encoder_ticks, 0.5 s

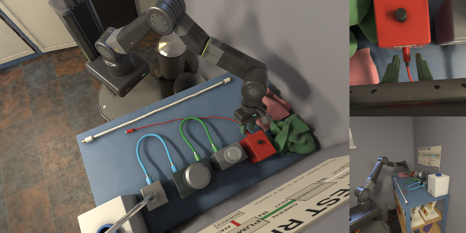R joints -13 54 45 -17 62 44, 810 50 62, 37 -18 -91, -43 -90 0, 28. Torso joints 281. Base. Camera 727 -315 785, -23 28 -93, 77 64 0
1900,2660,2564,1854,2756,2548,28,281,0,0,2048

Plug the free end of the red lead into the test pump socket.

1887,2562,2683,1793,2800,2762,28,281,0,0,2048
